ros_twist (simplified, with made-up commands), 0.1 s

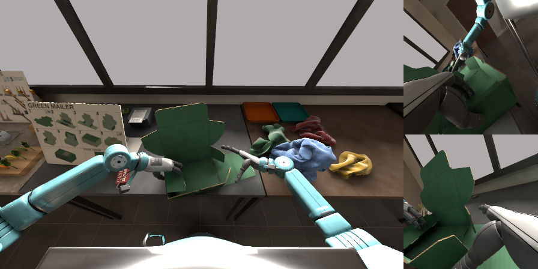R 418 -121 890, -29 86 -42, 94 33 2, 96, tips 17 -29 116, 27 144 96, 4 153 102. L 359 129 918, 4 -14 -99, -26 95 -14, 48, tips 15 -15 124, 21 -78 125, 4 -78 125. Base. Head 0 49. Camera 118 0 1453, 66 0 -75, 0 -100 0

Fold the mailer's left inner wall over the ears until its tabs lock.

right_twist: {linear: {x: -0.023, y: 0.054, z: -0.012}, angular: {x: 0.32, y: 0.08, z: 0.10}}
right_gripper: {position: 0.096}
right_thumb: {thumb_x: 0.000, thumb_y: 0.000, thumb_z: 0.000}
right_index: {index_x: 0.000, index_y: 0.000, index_z: 0.000}
right_middle: {middle_x: 0.000, middle_y: 0.000, middle_z: 0.000}
left_twist: {linear: {x: 0.000, y: 0.000, z: 0.000}, angular: {x: 0.00, y: 0.00, z: 0.00}}
left_gripper: {position: 0.045}
left_thumb: {thumb_x: 0.000, thumb_y: 0.000, thumb_z: 0.000}
left_index: {index_x: 0.000, index_y: 0.000, index_z: 0.000}
left_middle: {middle_x: 0.000, middle_y: 0.000, middle_z: 0.000}
cmd_vel: {linear: {x: 0.000, y: 0.000}, angular: {z: 0.00}}
head: {pan: 0.00, tilt: 0.00}
